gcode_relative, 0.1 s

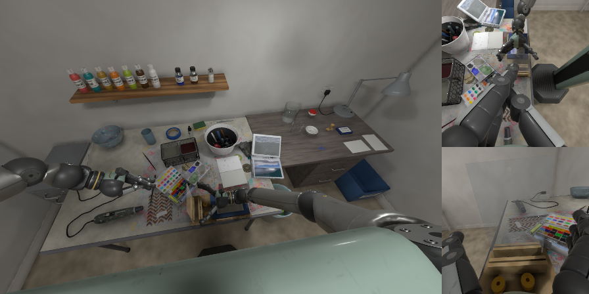R 404 59 111, 1 100 0, 100 -1 0, 126, tips 0 -93 134, 23 91 135, 0 91 135, -23 91 135. L 411 235 324, 1 -74 -68, -100 4 -6, 0, tips 0 -22 143, 23 -3 154, 0 -32 158, -23 -10 156. Base. Head -9 52. Camera 129 -10 887, 61 -9 -78, -15 -99 0

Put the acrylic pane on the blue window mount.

T1 G91 G1 X0.3 Y4.9 Z0.1 A0.0 B0.0 C-0.5 S126.1
